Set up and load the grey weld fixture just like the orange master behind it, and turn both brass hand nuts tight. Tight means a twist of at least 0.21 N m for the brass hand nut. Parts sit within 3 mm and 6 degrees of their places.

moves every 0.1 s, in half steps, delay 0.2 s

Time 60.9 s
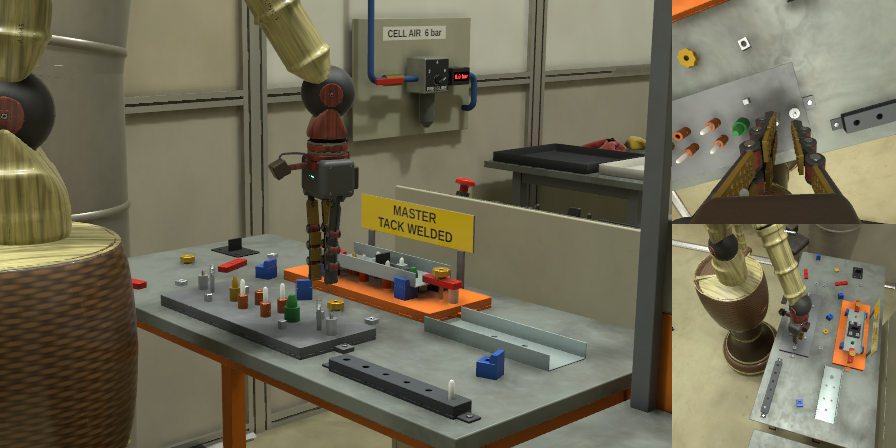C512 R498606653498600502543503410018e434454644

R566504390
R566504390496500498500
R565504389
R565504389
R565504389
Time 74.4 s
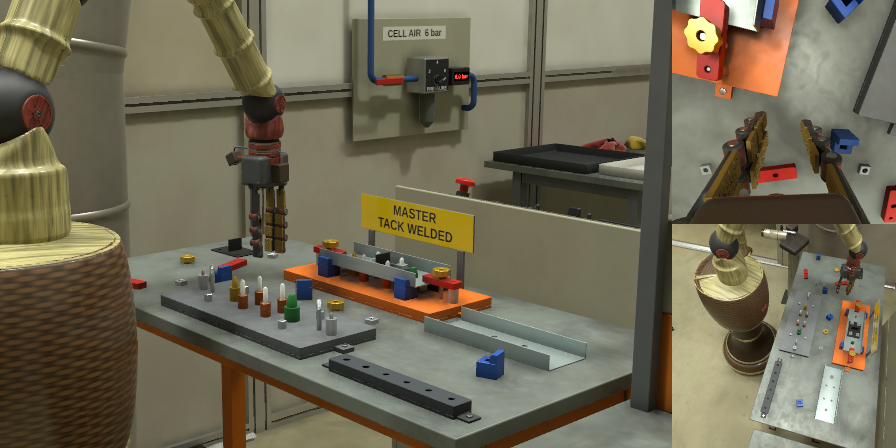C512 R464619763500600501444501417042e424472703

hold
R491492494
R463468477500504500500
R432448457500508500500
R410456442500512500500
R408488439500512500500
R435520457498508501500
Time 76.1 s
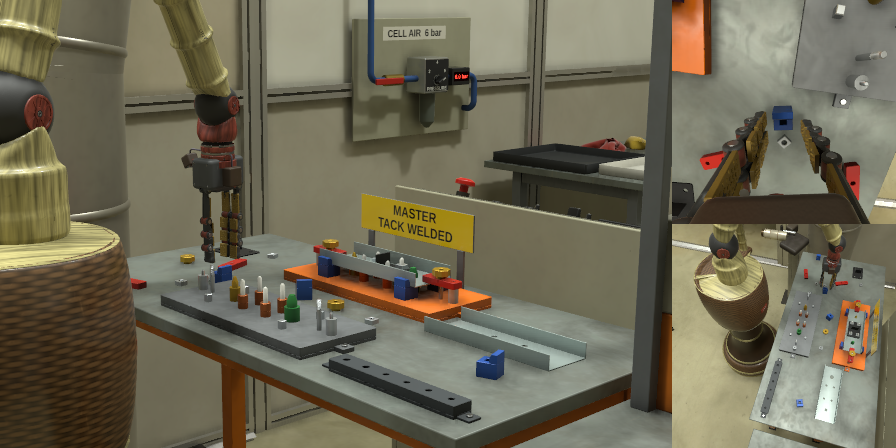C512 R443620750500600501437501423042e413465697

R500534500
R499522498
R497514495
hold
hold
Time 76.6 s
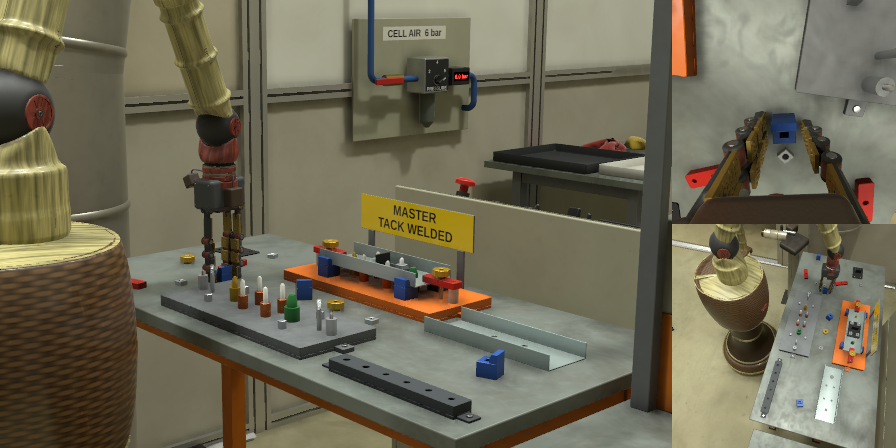C512 R443629750500600501437500423042e416470702

hold
R501498497500500500479
hold
R499496498
hold
hold
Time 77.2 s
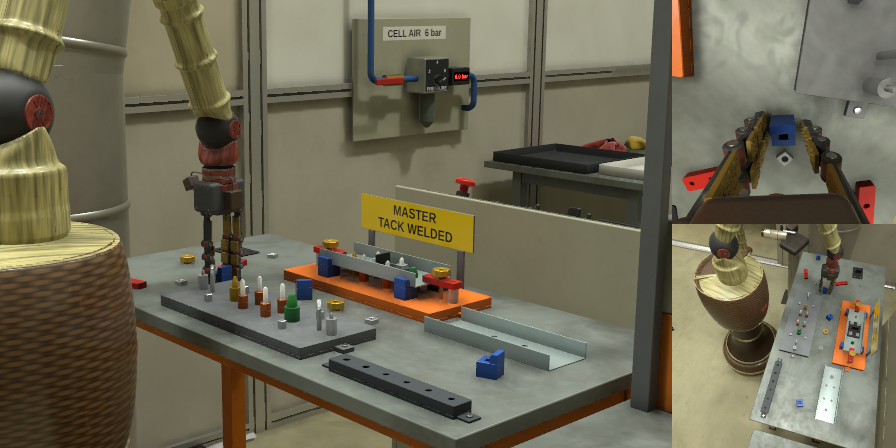C512 R443630750500600501437500423042e416471702

hold
hold
hold
hold
R501498497500500500492
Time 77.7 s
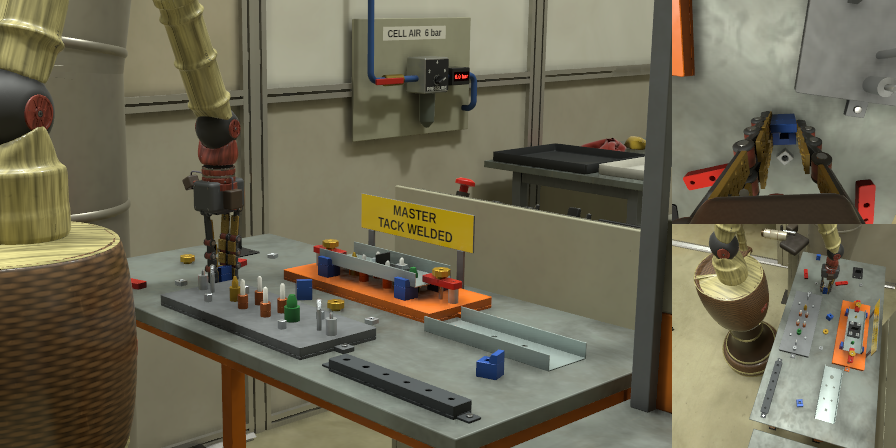C512 R443630750500600501437501423028e416471702

R501484497
R501460497
R500438500
R498434497
R499446498
R499464498
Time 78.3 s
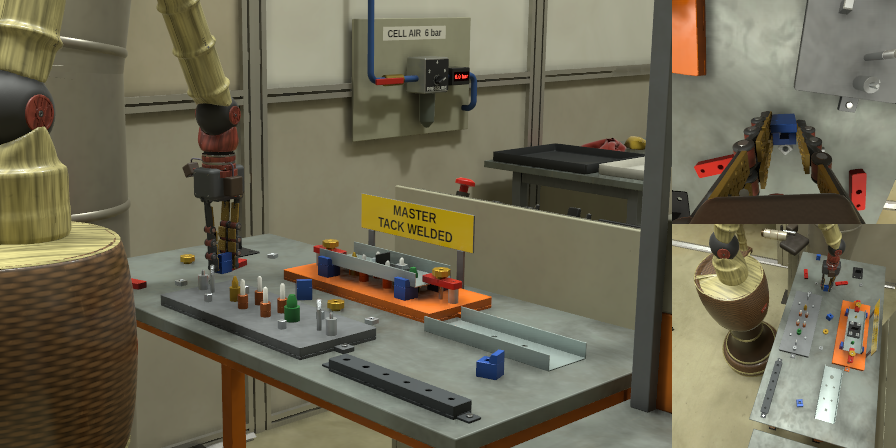C512 R443620750500600501437501423028e413464697

R499480498
hold
hold
hold
R512486468502482499500
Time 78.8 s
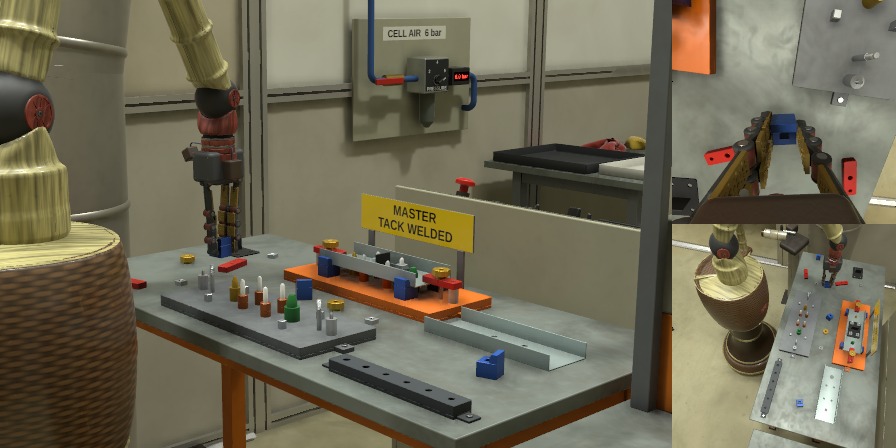C512 R443616750500600500437500422028e412462695

R526480442502460499500
R531476428501438502500
R529480432498424501500
R526486439499416498500
R524492443499412498500
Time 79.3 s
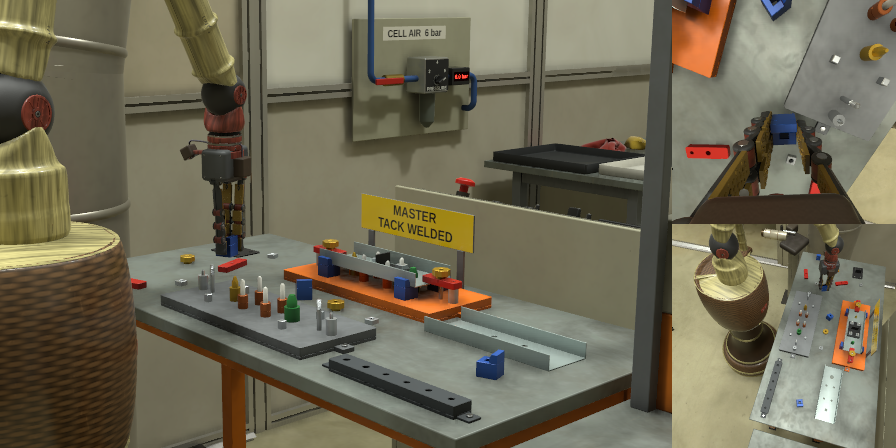C512 R448612738499600502472501404028e414457687

R524496443498412501500
R523498438498414501500
R526506434500418500500
R525512437499426498500
R518522452499452498500
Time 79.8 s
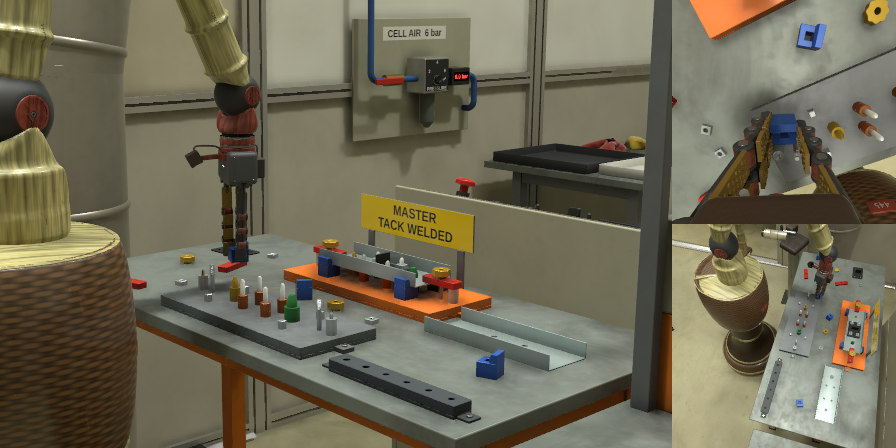C512 R455612723498600501547502412028e417455679

R511528471499478498500
R504524488
R502512496
R499500498500500500500
hold
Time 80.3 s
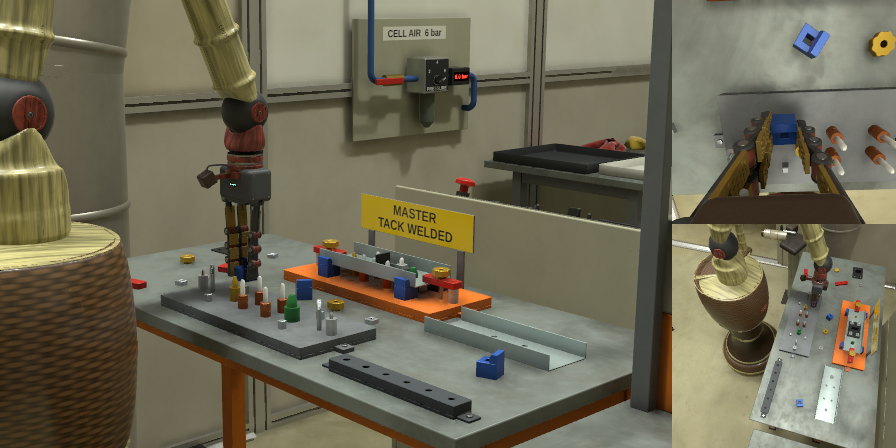C512 R458619716498600499565501424028e421458679

hold
hold
R501502497
R501508497502498499500
R498510497
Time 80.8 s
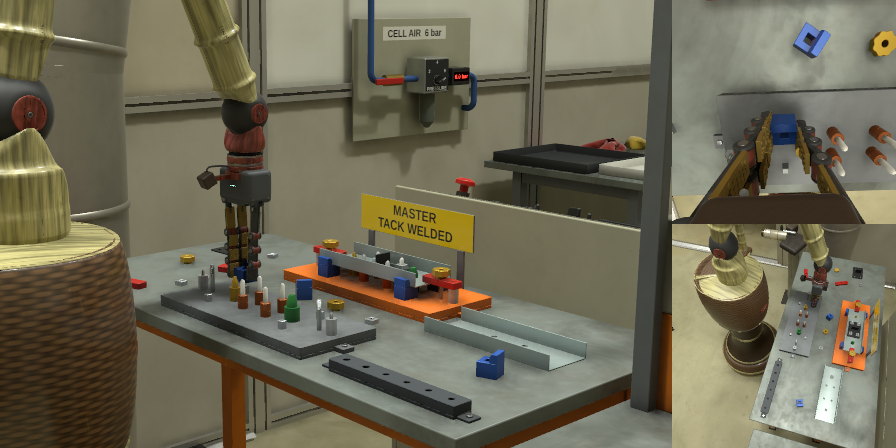C512 R458619716498600500565501424028e421459679

R499506498
R498504497
R499504498
R499508496
R501510497
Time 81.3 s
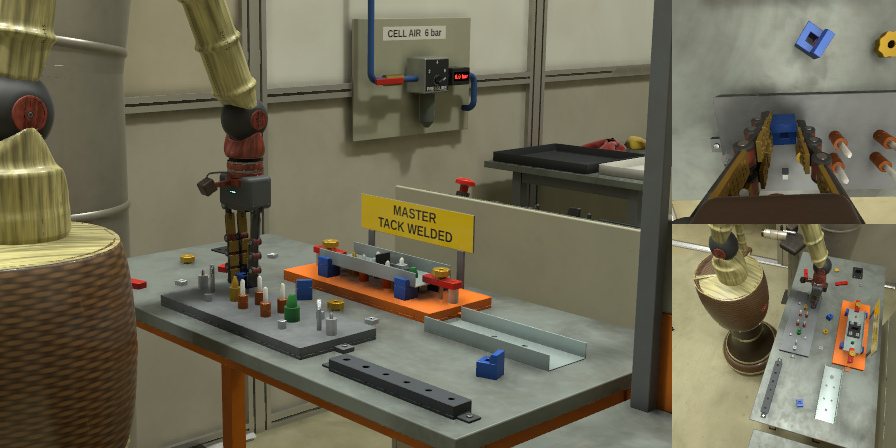C512 R458622716499600500566501425028e423460680

R498510497
R498508497
hold
hold
R498500497500500500514
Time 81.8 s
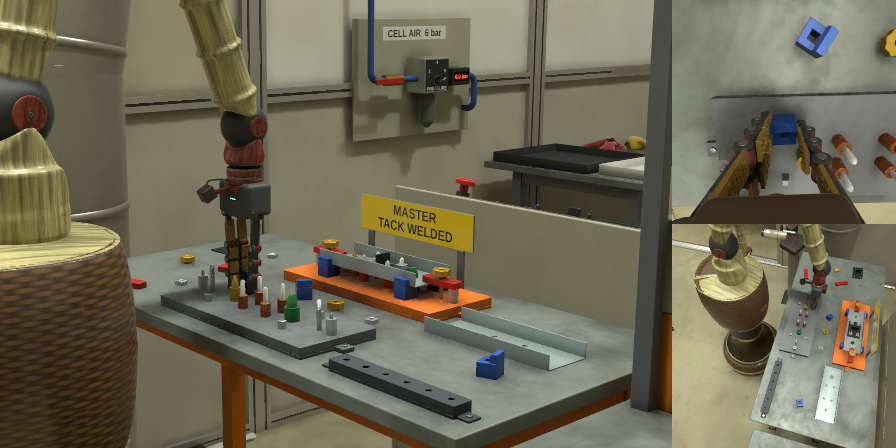C512 R458625716499600500566501425028e424462682

hold
hold
hold
hold
R501496497
R501472497
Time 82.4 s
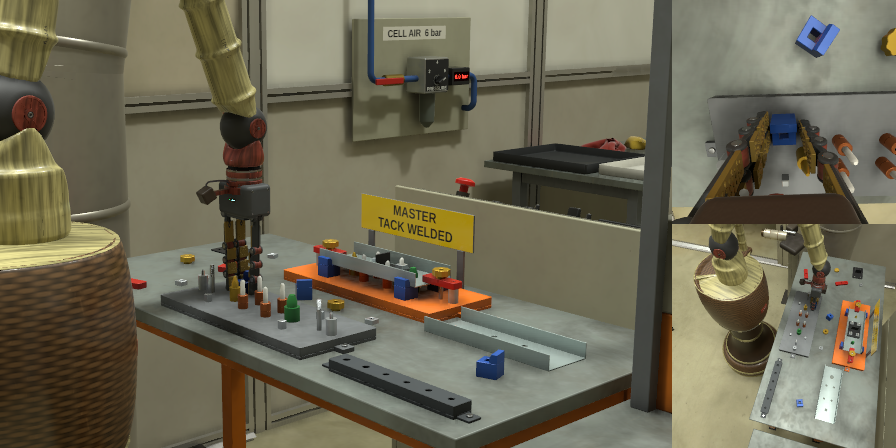C512 R458625716499600500566501425042e424462682

R501428497
R488400511500498500500
R464402529500494500500
R437430553498482501500
R418464575498464501500
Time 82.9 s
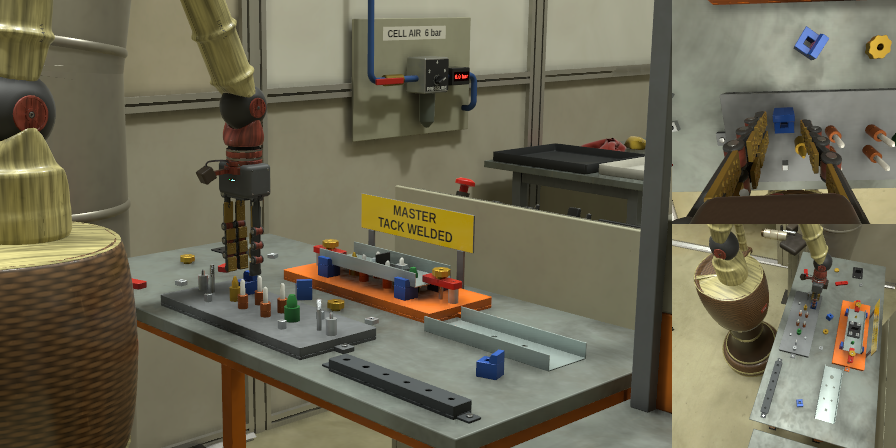C512 R457611717499600501567501426042e414453675

R405494588498446501500
R402506591501434502500
R398508588501428502500
R398506588501426502500
R398506588502426503500
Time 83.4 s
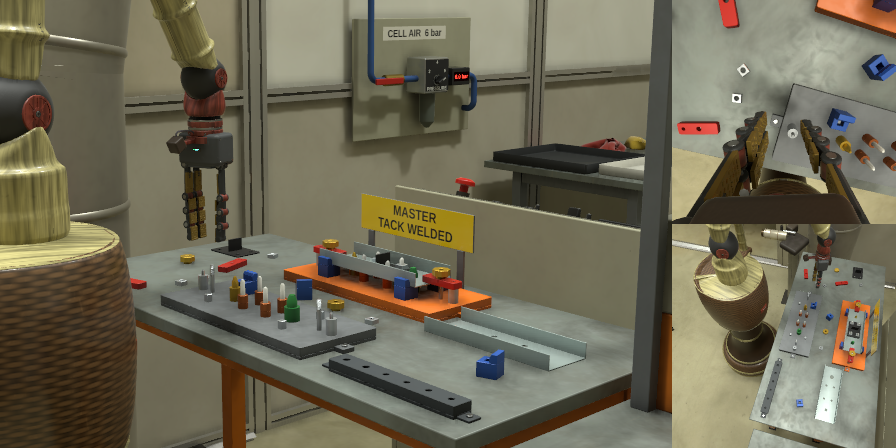C512 R435606738500600499591500459042e403452684

R399508590502426503500
R400508587502426503500
R400508587501424502500
R400508587501426502500
R400510587502430503500
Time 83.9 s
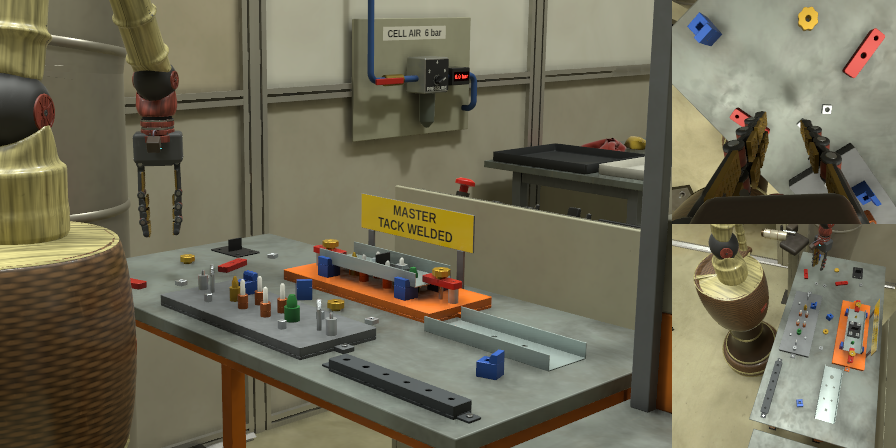C512 R409608762500600498597500523042e392458698

R406514583502442503500
R417520573504460502500
R436526555504476502500
R459532532
R480530513501496502500
